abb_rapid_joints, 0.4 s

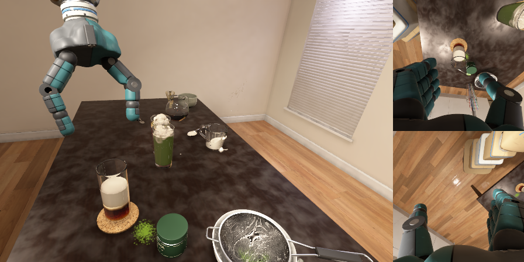R joints 21 131 130 -45 82 125, 289 -338 568, 0 0 -100, 0 100 0, 156, tips 0 -96 181, 43 93 184, 14 93 184, -14 93 184, -43 93 184. L joints -14 72 138 65 -75 -80, 335 347 267, 27 -16 -95, 51 86 0, 103, tips 0 66 180, 43 -63 184, 14 -63 184, -14 -63 184, -43 -63 184. Torso joints 631. Camera 678 74 437, -36 82 -44, 90 43 7
T_ROB_R: MoveAbsJ [21.0,131.3,129.8,-44.6,81.7,125.0], vmax, fine, tool0;
T_ROB_R: g_MoveTo 156.4;
T_ROB_R: Set_thumb [0.0,-95.9,180.6];
T_ROB_R: Set_index [42.7,92.9,183.7];
T_ROB_R: Set_middle [14.2,92.9,183.7];
T_ROB_R: Set_ring [-14.2,92.9,183.7];
T_ROB_R: Set_little [-42.7,92.9,183.7];
T_ROB_L: MoveAbsJ [-14.2,72.0,137.6,64.9,-75.3,-79.7], vmax, fine, tool0;
T_ROB_L: g_MoveTo 103.2;
T_ROB_L: Set_thumb [0.0,66.3,180.4];
T_ROB_L: Set_index [42.7,-62.7,183.9];
T_ROB_L: Set_middle [14.2,-62.7,183.9];
T_ROB_L: Set_ring [-14.2,-62.7,183.9];
T_ROB_L: Set_little [-42.7,-62.7,183.9];
Set_torso [631.3];

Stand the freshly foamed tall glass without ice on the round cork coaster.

Stop;
